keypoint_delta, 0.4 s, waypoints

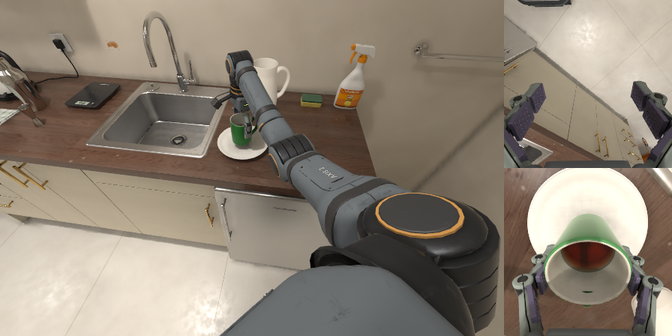R -34 491 611, 0 100 0, -46 0 89, 76. L -478 318 0, 0 100 0, -80 0 -60, 106. Camera 574, 0 76 65, 100 0 0

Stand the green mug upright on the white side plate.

R500503499494499511505499489 L501500499499500501499500501
